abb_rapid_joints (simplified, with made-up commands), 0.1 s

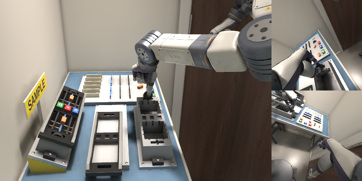R joints 15 12 -49 126 22 -94 21, 332 44 138, -20 2 -98, 71 69 -13, 96, tips 15 -12 123, 21 106 124, 4 106 125, -13 107 122, -28 104 102. L joints -51 44 34 115 80 -49 -44, 298 445 70, 2 -1 -100, -88 47 -2, 0, tips 16 -37 124, 16 -55 126, 6 -45 63, -10 -43 56, -22 -42 51. Torso joints 830. Base. Camera -352 943 470, 74 -51 -44, -56 -83 1
T_ROB_R: MoveAbsJ [15.3,11.9,-49.4,126.0,22.2,-94.3,20.7], v10, fine, tool0;
T_ROB_R: g_MoveTo 96.0;
T_ROB_R: Set_thumb [15.0,-12.0,123.1];
T_ROB_R: Set_index [21.1,105.7,124.2];
T_ROB_R: Set_middle [4.0,106.3,125.3];
T_ROB_R: Set_ring [-12.5,106.7,121.6];
T_ROB_R: Set_little [-28.1,104.4,102.2];
T_ROB_L: MoveAbsJ [-51.0,44.2,33.6,114.6,79.7,-48.6,-43.9], v10, fine, tool0;
T_ROB_L: g_MoveTo 0.0;
T_ROB_L: Set_thumb [15.7,-37.3,123.9];
T_ROB_L: Set_index [16.5,-55.0,125.6];
T_ROB_L: Set_middle [6.3,-44.9,62.6];
T_ROB_L: Set_ring [-9.9,-43.5,55.6];
T_ROB_L: Set_little [-22.0,-42.2,50.8];
Set_torso [830.3];
Set_base [0.0,0.0,0.0];

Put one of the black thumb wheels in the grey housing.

T_ROB_L: MoveAbsJ [-50.7,44.1,33.1,114.3,79.6,-48.4,-44.2], v20, fine, tool0;
T_ROB_L: Set_thumb [18.1,-49.4,119.9];
T_ROB_L: Set_index [18.5,-42.1,120.6];
T_ROB_L: Set_middle [6.3,-44.9,62.4];
T_ROB_L: Set_ring [-10.0,-43.7,55.4];
T_ROB_L: Set_little [-21.6,-42.2,50.8];
Set_base [0.1,0.0,0.0];
